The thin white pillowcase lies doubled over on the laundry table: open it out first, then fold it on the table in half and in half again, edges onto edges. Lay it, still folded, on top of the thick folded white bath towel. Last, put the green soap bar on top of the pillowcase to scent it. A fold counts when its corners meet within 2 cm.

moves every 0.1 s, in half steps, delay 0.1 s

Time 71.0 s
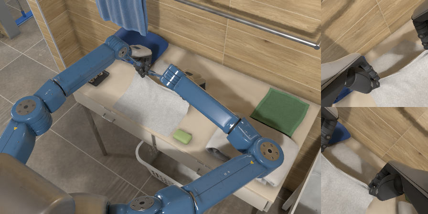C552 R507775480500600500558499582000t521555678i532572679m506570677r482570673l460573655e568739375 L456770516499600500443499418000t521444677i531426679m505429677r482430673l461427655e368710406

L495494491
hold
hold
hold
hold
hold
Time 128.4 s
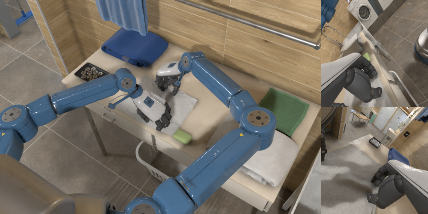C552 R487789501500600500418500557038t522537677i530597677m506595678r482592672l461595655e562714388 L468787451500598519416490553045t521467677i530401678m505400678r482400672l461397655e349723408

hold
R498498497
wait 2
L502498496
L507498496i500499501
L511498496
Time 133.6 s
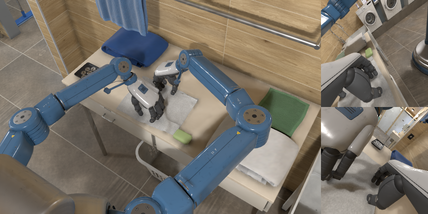C552 R484789502501600499414502551045t521533677i530600678m506600678r482601672l461603655e559715392 L460788463499600501415499552044t522466677i530401678m505401678r482400672l461397655e359726407

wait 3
Rt500503500i500497500m500498500r500497500l500497500 Lt500497500i500502500m500502500r500503500l500503500
Rt500505500i500495500m500496500r500495500l500495500 Lt500495500i500504500m500504500r500505500l500505500
Rm500496500l500495500 Lm500504500l500505500
Rt500505500i500495500m500496500r500495500l500495500 Lt500495500i500504500m500504500r500505500l500505500
Rt500504500i500495500m500496500r500496500l500495500 Lt500496500i500504500m500504500r500505500l500505500
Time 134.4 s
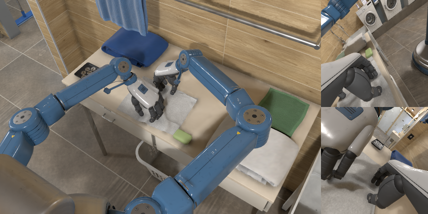C552 R484789502501600499414501551037t521537677i530595678m506596678r482596672l461598655e559715391 L460788463499600500415499552037t522462677i529404678m506404678r482405672l461402655e359727407

Rt500504500i500495500m500496500r500496500l500495500 Lt500496500m500504500l500505500
Rt500505500i500495500m500496500r500495500l500495500 Lt500496500i501504500m500504500r500505500l500505500
Rt500505500i500495500m500496500l500495500 Lt500496500m500504500r500505500l500506500
Rt500505500i500495500m500496500r500495500l500495500 Lt500495500i500503501m500504501l500506500
Rt500505500i500495500m500496500r500495500l501494500 Lt500495500i500503501m500504501r500505500l500506500
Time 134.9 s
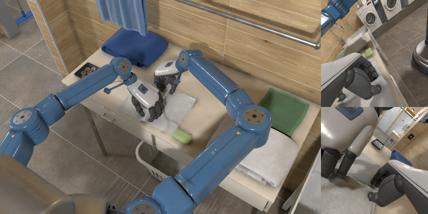C552 R484789502501600499414502551024t521543677i530588678m506589678r482589672l460590655e559715391 L460788463499600501415499552025t522457677i530410678m506411678r482413672l460410655e359727407

Rt500505500i500495500m500496500r500495500l501494500 Lt500495500i500504500m500505500r500505500l501506500
Rt500505500i500495500m500496500r500495500l500495500 Lt499495500i500506500m500506500r500505500l501506500
Rt500505500i500495500m500496500r500495500l500495500 Lt499495500i500506500m500506500r500505500l500506500
Rt500506500i500494500m500496501r500495500l500495500 Lt500495500m500505500r500505500l500505500
Rt500506500i500494500m500496501r500495500l500495500 Lt500495500i500505500m500506500r500505500l500505500
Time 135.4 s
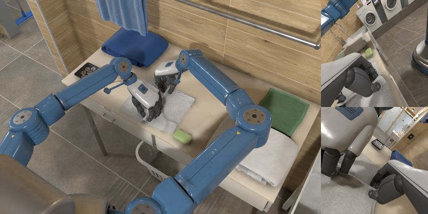C552 R484789502501600499414502551011t522550677i530581678m506583678r482581672l461582655e559715391 L460788463499600501415499552010t521449677i530418678m506419678r482420673l461420655e359727407

Rt500506500i500494500m500495500r500495500l500495500 Lt500494500i500505500m500506500r500505500l500506500
Rt500507499i500493499m500494499r500495500l500495500 Lt500494500i500505500m500506500r500505500l500505500
Rt500508499i500493499m500494499r500495500l500495500 Lt500494500i500505500m500506500r500505500
Rt500503499i500495499m500495500r500495500 Lt500492499i500506500m500506500r500505500
Ri500498499m500494500 Lt500497498i500507499
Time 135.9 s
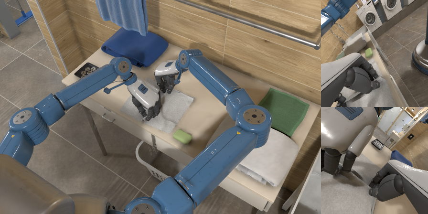C552 R484789502501600499414502551001t522554678i530575679m506577678r482573673l460574655e559715391 L460788463499600501415498552000t521445678i530423679m505426679r482428673l461427655e359726407

Rm500493499 Lt501490497m500504498
Rt500510497i499495498m500497498 Lt502478493i499510496m501506497
Rt501521494i499489497m500496497 Lt503467489i498514494m501508496
Rt502531489i498484494m501493496 L496504498t504463486i498517493m501509495
Rt503533487i498482493m501491495 Lm501510495
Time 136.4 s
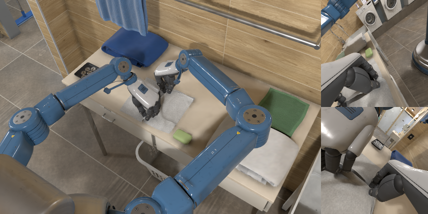C552 R484789502501600499414502551000t522554678i530574679m505575679r482570673l461573655e559715391 L460788463499600501415498552000t521444678i529424679m506428679r482430673l461427655e359726407

Rt503533487
hold
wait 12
R499502498 L498502497
R499490498 L496490498
R499474498503500501500 L495474499499500498500
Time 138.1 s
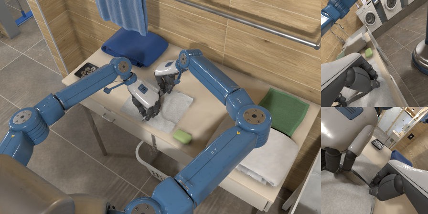C552 R484789502501600499414502551000t522556677i530574679m506572676r482570673l461573655e559715391 L460787463498600501415498552000t521444678i529424679m506427679r482430673l461427655e358726407

R496454498504500502500 L493454500e504476500
R493438500503500505500i498481492 L492440498499500498500e509456504
R487432501506500510500 L488434503500500500500e510450501
R484436505509500515500 L481436507502498503500e510458501
R484440508510500517500 L477440509503498505500e513464502
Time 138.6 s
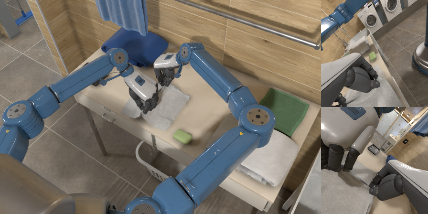C552 R482774503494600504414492551000t521557677i530575679m506572676r482570673l461573655e561712389 L457772465498600501414498552000t521444678i529424679m506427679r482430673l461427655e356715408

R482440509511500519500 L478440511503500505500e515464498
R481440507512500521500 L477440512503500505500e521466499
R481440507512500521500 L476440510504500507500e520464498
R477442509511500519500 L474442511504500507500e519464496
R476446510509500515500 L474444511503500505500e521468497
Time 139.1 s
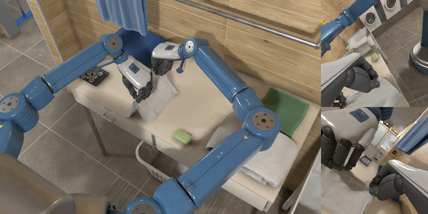C552 R476758507476596515418472549000t521557677i530575679m506572676r482570673l461573655e564712386 L451756469493600505415492551000t521444678i529424679m506427679r482430673l461427655e355704408

R477454509506500510500 L476454510500500504500e522476494
R481464507504500507500 L481466507
R488480503 L488480503
R496492500501500502500 L495492499501500502500
R499496498
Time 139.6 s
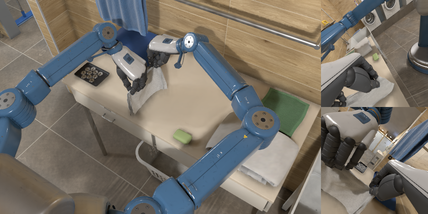C552 R472751509471594518419466548000t521557677i530575679m506572676r482570673l461573655e563712387 L447749471492600505415490551000t521444678i529424679m506427679r482430673l461427655e356700407

L500498496
hold
hold
L497498495
R496496498 L496498493
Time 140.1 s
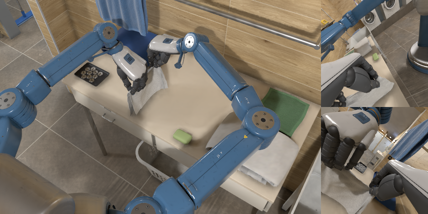C552 R472751509471594518419465548000t521557677i530575679m506572676r482570673l461573655e563712387 L447749471491599505415490551000t521444678i529424679m506427679r482430673l461427655e356700407

hold
hold
hold
L498498497
hold
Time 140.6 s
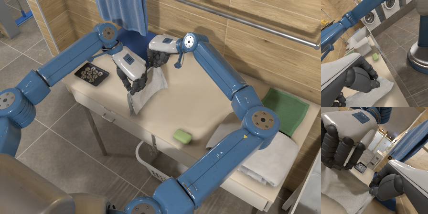C552 R472751509471594518419466548000t521557677i530575679m506572676r482570673l461573655e563712387 L447749471491599505415490551000t521444678i529424679m506427679r482430673l461427655e356700407

hold
hold
hold
hold
hold
